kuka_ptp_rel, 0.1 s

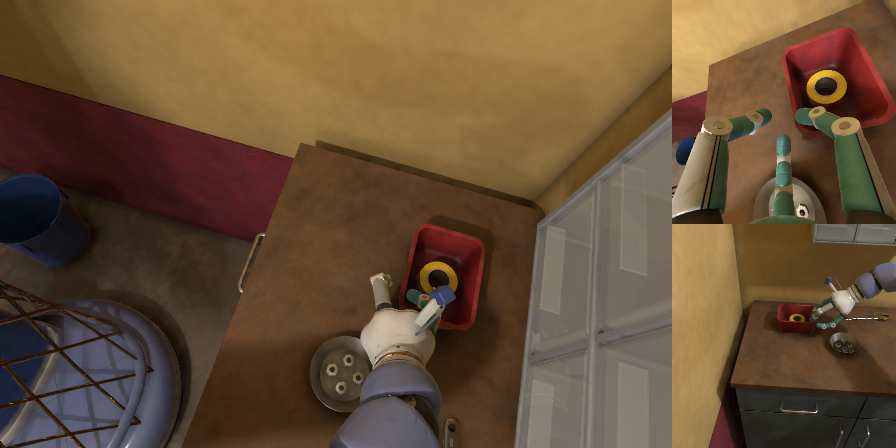R joints -4 14 -12 14 28 -29 69, 736 315 97, -7 74 -67, 66 -47 -59, 33, tips 0 -25 146, 21 12 147, -21 12 147. Torso joints 689. Camera 659 111 731, -6 41 -91, 96 28 7

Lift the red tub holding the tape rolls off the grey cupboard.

PTP_REL {A1 0.03, A2 0.39, A3 0.00, A4 -0.96, A5 0.53, A6 0.85, A7 -1.09}
GRIP(33.1)
